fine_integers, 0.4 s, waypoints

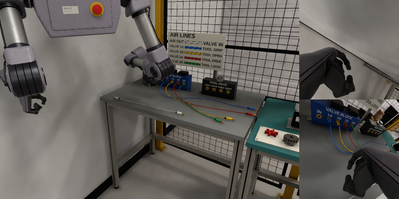R 260 -415 88, 4 21 -98, -19 -96 -21, 6, tips 16 31 109, 22 61 110, 5 44 74, -11 40 66, -27 37 59. L 181 188 120, 28 -78 -56, -11 -60 79, 5, tips 16 -32 108, 22 -61 109, 5 -44 74, -11 -40 66, -27 -37 60. Base. Camera -916 149 559, 83 -40 -39, -44 -90 -2
25977,-41517,8848,-29112,2924,-214,597,1580,3140,10859,2213,6101,10999,500,4372,7411,-1130,4013,6634,-2696,3718,5909,18126,18766,11973,21852,334,3714,536,1555,-3202,10825,2216,-6106,10925,500,-4369,7428,-1129,-4000,6630,-2701,-3749,5971,0,0,0

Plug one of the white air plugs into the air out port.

26480,-35384,8413,-31385,-1041,60,546,1606,3190,10870,2243,6064,10963,500,4318,7377,-1150,4012,6643,-2676,3722,5905,18124,18763,11980,21833,328,3708,571,1563,-3206,10824,2208,-6118,10932,500,-4365,7468,-1131,-3999,6639,-2703,-3748,5979,6,-16,0
